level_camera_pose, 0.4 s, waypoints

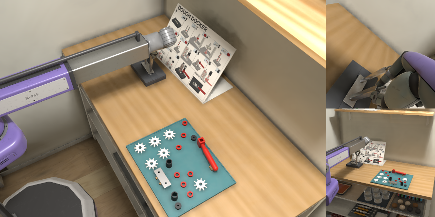R -49 1029 1158, -2 100 8, -45 -8 89, 0, tips 16 37 122, 16 58 121, 7 33 70, -8 28 64, -17 31 56. Base. Camera 1172, 0 78 63, 100 0 0
R488757539498600508455492589000t500500500i500500500m500500500r500500500l500500500 B500500500

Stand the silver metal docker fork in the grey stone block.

R487758539498600508453492588000t504519492i502487496r500500499l501500501
